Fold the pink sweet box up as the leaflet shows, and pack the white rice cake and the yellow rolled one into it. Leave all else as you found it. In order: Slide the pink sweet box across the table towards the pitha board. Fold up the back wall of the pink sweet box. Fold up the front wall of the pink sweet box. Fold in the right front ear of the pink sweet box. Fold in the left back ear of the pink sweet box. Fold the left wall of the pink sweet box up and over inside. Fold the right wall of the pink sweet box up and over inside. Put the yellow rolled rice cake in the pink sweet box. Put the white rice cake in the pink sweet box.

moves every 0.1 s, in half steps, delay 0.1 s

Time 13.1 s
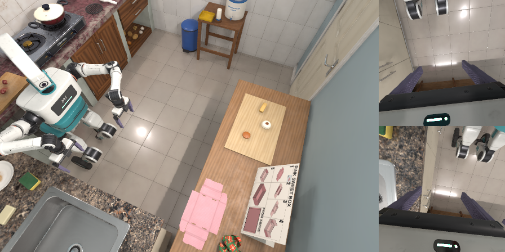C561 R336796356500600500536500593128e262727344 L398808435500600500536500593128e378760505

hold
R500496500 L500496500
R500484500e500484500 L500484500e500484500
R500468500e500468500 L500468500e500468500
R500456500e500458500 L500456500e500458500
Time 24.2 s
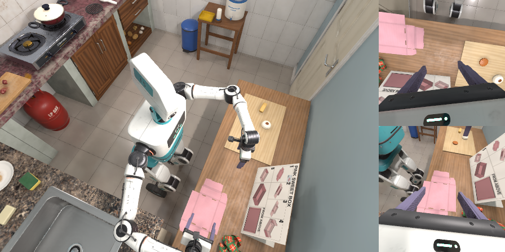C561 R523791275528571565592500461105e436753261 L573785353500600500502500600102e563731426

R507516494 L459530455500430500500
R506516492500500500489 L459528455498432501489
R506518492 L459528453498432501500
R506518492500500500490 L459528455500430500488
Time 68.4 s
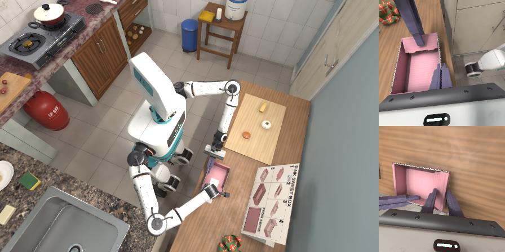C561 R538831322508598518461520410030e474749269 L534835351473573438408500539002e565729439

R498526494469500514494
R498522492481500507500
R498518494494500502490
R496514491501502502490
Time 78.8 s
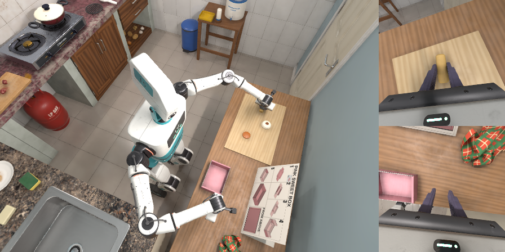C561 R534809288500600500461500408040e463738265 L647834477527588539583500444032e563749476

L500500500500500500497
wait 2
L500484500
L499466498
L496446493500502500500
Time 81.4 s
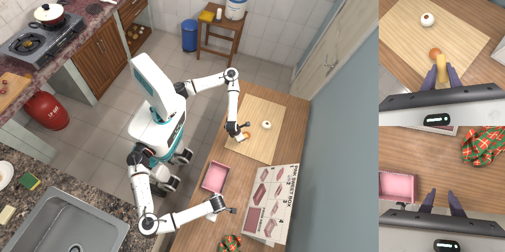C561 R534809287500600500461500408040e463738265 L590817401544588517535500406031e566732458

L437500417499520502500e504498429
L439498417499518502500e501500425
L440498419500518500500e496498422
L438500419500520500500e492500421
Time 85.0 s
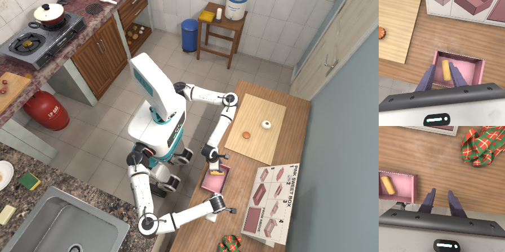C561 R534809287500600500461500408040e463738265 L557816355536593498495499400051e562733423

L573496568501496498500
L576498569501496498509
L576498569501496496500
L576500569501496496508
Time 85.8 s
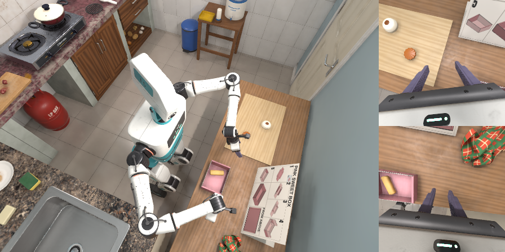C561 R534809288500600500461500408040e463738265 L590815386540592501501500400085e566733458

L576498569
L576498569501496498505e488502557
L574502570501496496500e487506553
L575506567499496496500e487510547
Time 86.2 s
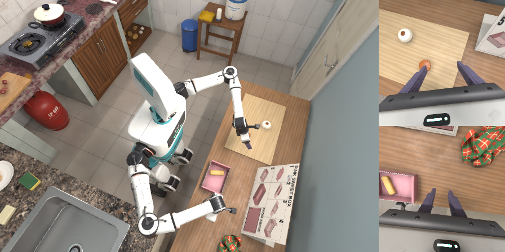C561 R534809287500600500461500408040e463738265 L607814401542591502504500400098e564735471

R500500500 L574512570499496496500e488512540
L574512570501496496500
L573514568501496496500
L573516568501496498500
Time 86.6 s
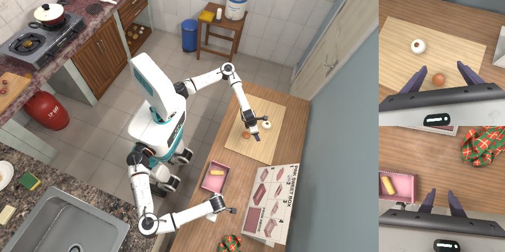C561 R534809287500600500461500408040e463738265 L623817416544590503507500400098e561738479

L575516567499496498500
L573516568499496496500
L571516566501496496500e498512507
L565514560501496496500e500506500
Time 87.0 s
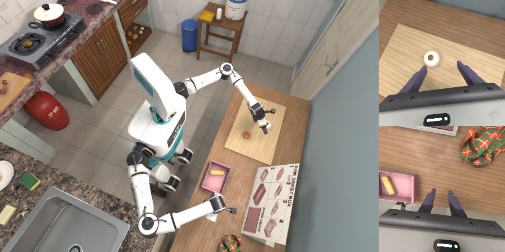C561 R534809287500600500461500408040e463738265 L639821431545589505510500400098e560741482

L548508543
L532504529499498498500
L516502514
hold
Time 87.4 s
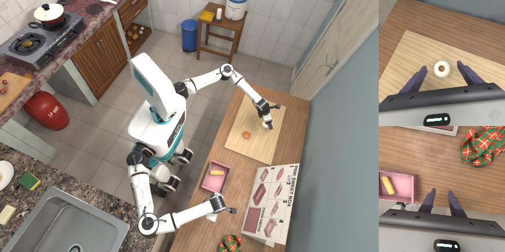C561 R534809287500600500461500408040e463738265 L647823438546589505511500401098e561743481

hold
hold
hold
L500514500500500500503
L499528498500500500497
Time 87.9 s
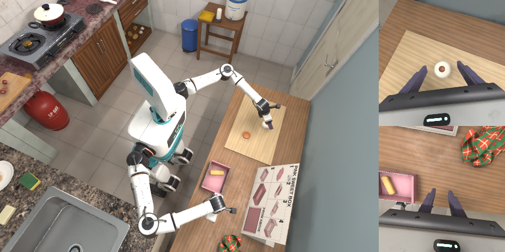C561 R534809287500600500461500408040e463738265 L647823438546589505511500401098e561743481

L499542498
L501546498
L499538498499500498497
L500522500499500498497
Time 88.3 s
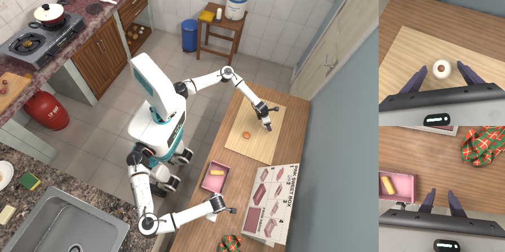C561 R534809287500600500461500408040e463738265 L647832438546589505511500401095e562747480

L500508500
L500502500
L500500500500500500497
L500500500500500500497
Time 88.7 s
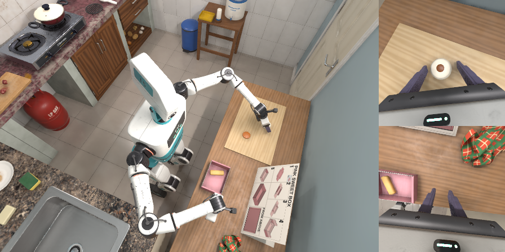C561 R534809287500600500461500408040e463738265 L647834438547588505511500401092e562747480

hold
hold
L500500500500500500497
L500500500500500500497
L500500500500500500497
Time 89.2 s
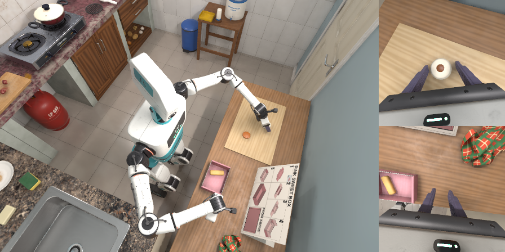C561 R534809287500600500461500408040e463738265 L647834438547588505511500401086e562747479

L500500500500500500497
L500500500500500500497
L500500500500500500497
L500500500500500500497
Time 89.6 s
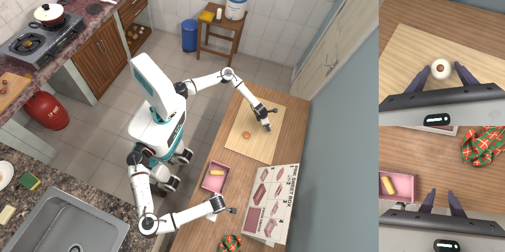C561 R534809287500600500461500408040e463738265 L647834438547588505511500401080e562747479

L500500500500500500497
L500500500500500500497
L500500500500500500497
L500500500500500500497
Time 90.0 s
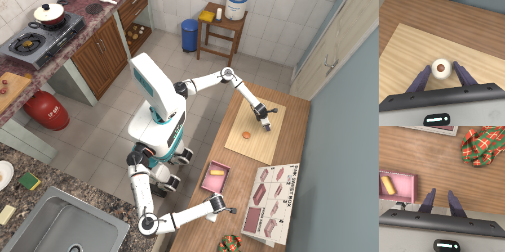C561 R534809287500600500461500408040e463738265 L647834438547588505511500401074e562747479

L500500500500500500497
L500500500500500500497
L500500500500500500497
L500500500500500500497
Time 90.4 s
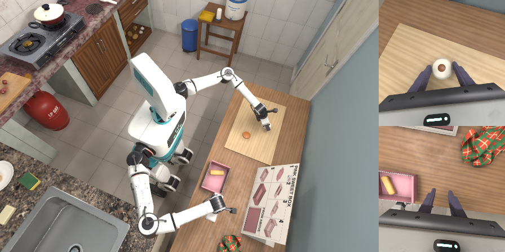C561 R534809287500600500461500408040e463738265 L647834438547588505511500401069e562747479

hold
L500500500500500500497
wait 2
L500486500
L500468500
L497446495
L489434488500504500500
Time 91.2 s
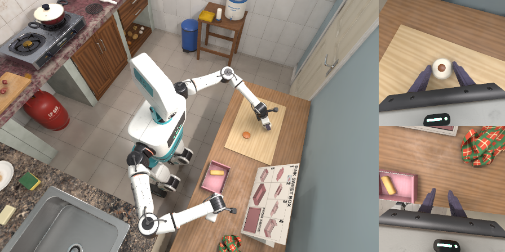C561 R534809287500600500461500408040e463738265 L647829438547588505511500401069e561745481

L474442472501510502500
L459462455501516502500e492476510
L445482438500522500500e494480508
L436494428500524500500
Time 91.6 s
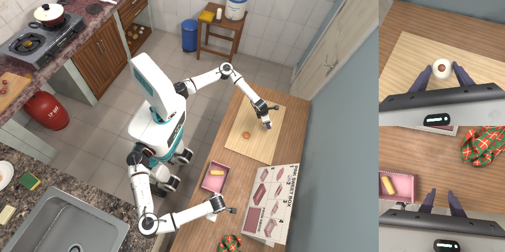C561 R534809287500600500461500408040e463738265 L640818430547588501502500400069e559740484

L431498425500526500500
L431500425500526500500
L431500425500526500500
L431500425501526502500
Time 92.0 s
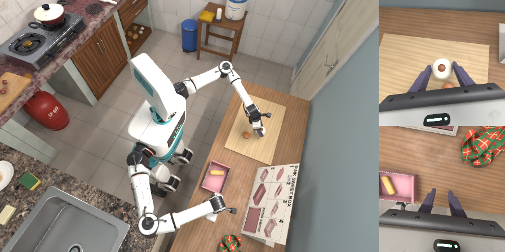C561 R534809287500600500461500408040e463738265 L625818414547588492482500402069e559739483

L431500425499526502500e509492479
L430500423499526502500e510488475
L431498425500526500500e512492468
L431498425500526500500e512494468
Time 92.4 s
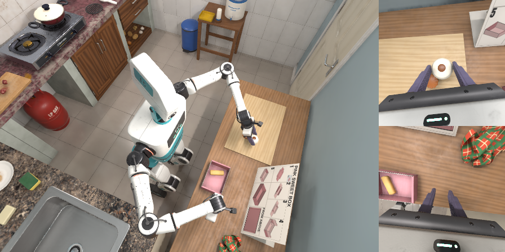C561 R534809287500600500461500408040e463738265 L610818397544588483463500407069e562738478

L429498426498526501500e513494462
L429498426498526501500
L431498425500526500500
L431500425501526502500
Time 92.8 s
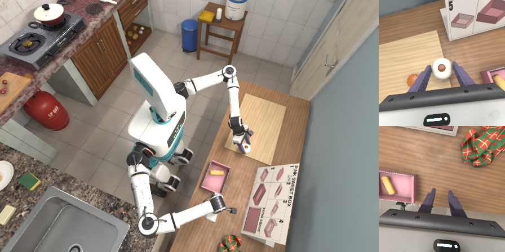C561 R534809287500600500461500408040e463738265 L594817381540588474446500416069e565737468

L429500426501526502500e511492448
L427498426500526500500e510492442
L429498427498526501500e507498440
L429500427498526501500e505502439
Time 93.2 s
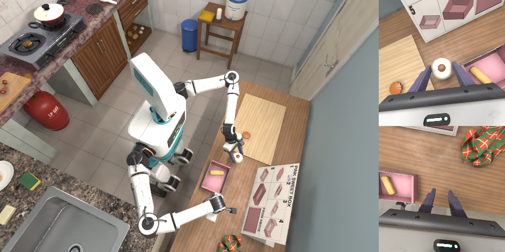C561 R534809287500600500461500408040e463738265 L578817364534588468430501428069e567736455

L429498426500526500500e502498435
L429498426500528500500e499498434
L429498426498528501500e495498435
L429498427498526501500
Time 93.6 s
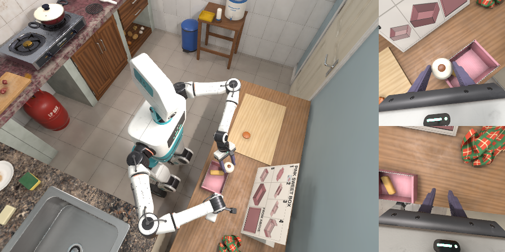C561 R534809287500600500461500408040e463738265 L563817348526588462417501444069e567735440

L432498431500524500500
L436498436501522502500
L452500452498518501500
L469498469498512501500
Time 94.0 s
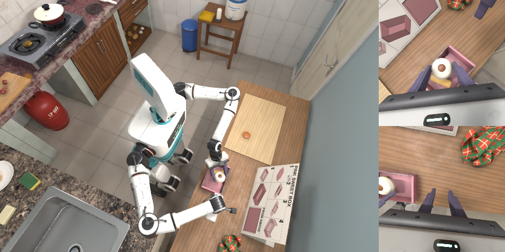C561 R534809287500600500461500408040e463738265 L548817333519589458409500460069e564737427

L486498485
hold
hold
hold
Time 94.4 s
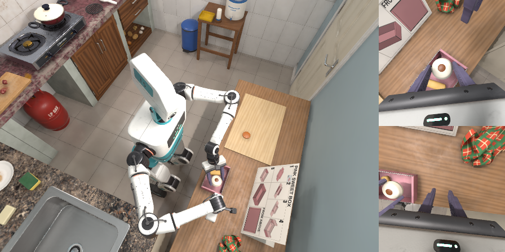C561 R534809287500600500461500408040e463738265 L545817330517588457407500463069e564737426

hold
L500516500
L500534500
L500552500e502526493
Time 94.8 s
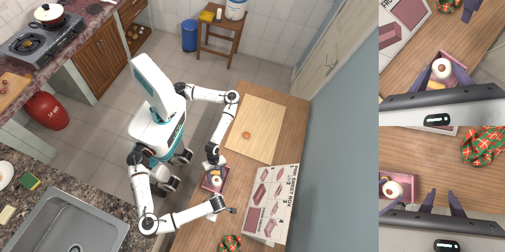C561 R534809287500600500461500408040e463738265 L545819330517588457407500463069e564739425

L500562500e499528488
L500560500e500532492
L498548501
L500530500
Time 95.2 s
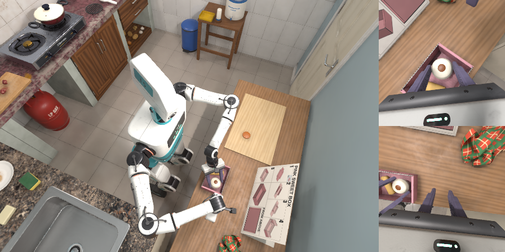C561 R534809287500600500461500408040e463738265 L545832330517588457407500463069e564746423

L501518502500500500509
L500508500
hold
hold
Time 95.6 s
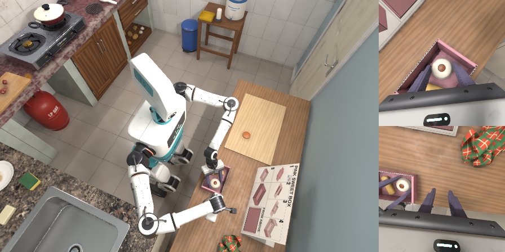C561 R534809287500600500461500408040e463738265 L545836330517588456407500463069e564748423

hold
hold
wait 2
L501486502502500499500
L501470502504500501500
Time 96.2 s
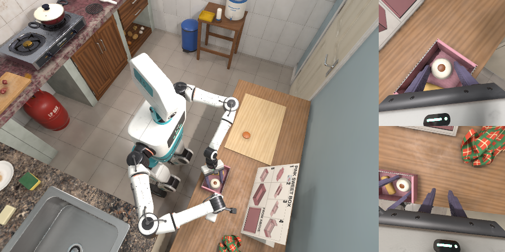C561 R534809287500600500461500408040e463738265 L545835330517589457407500463078e564747423

L502448499509500504500
L502432501512500505500
L504428509514502505500
L512434522514500507500
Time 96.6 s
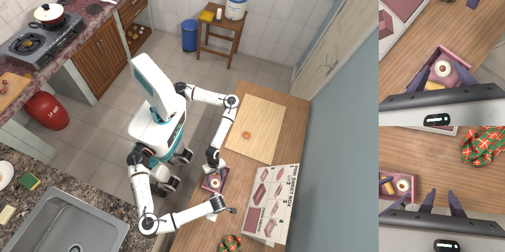C561 R534809287500600500461500408040e463738265 L546823331515592463407500463078e563738423

L527450540514500507500e503464528
L538468558516500506500
L545478569516500506500
L547482570516500506500
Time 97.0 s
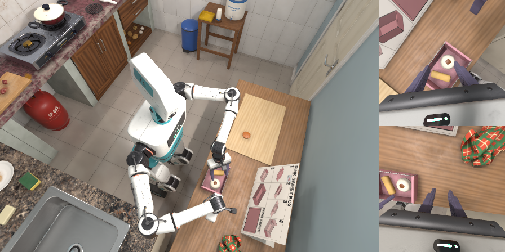C561 R534809287500600500461500408040e463738265 L552813341510596473407500463078e565732432

L545484571516500506500
L542486566514500507500
L533490549511500503500
L523494531509500502500
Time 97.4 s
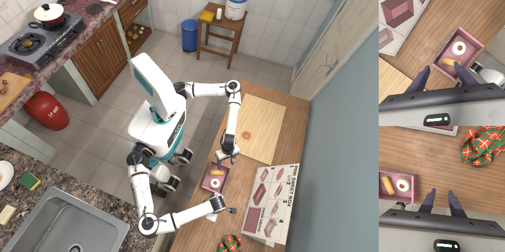C561 R534809287500600500461500408040e463738265 L562810356506598483407499463078e566732441

L510496516
hold
hold
hold
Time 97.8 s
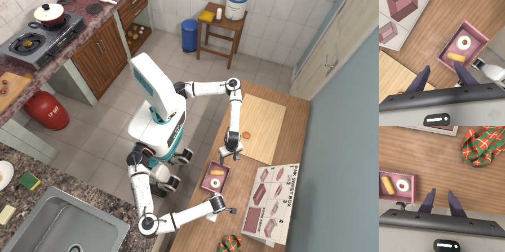C561 R534809287500600500461500408040e463738265 L564809359505599486407500463078e566731442

hold
hold
hold
hold
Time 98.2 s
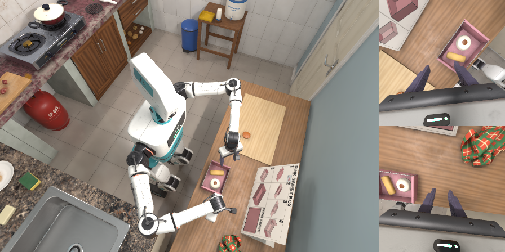C561 R534809287500600500461500408040e463738265 L564809359505599486407500463078e566731442

hold
hold
hold
hold
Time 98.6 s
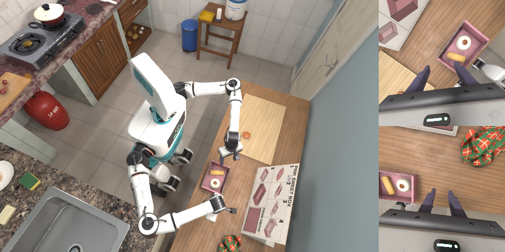C561 R534809287500600500461500408040e463738265 L564809359505599486407500463078e566731442

done
